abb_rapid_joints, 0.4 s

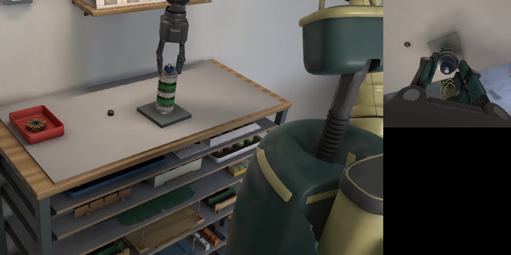R joints 144 13 53 96 -37 -74 77, 671 63 187, 0 0 -100, -36 -93 0, 46. Torso joints 456. Camera -475 659 756, 73 -45 -52, -46 -88 12
MoveAbsJ [144.0,13.4,53.0,95.7,-37.5,-73.5,76.9], vmax, fine, tool0;
g_MoveTo 45.7;
Set_torso [455.6];

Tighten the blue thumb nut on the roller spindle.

MoveAbsJ [137.2,17.4,62.4,95.7,-46.0,-79.1,38.6], vmax, fine, tool0;
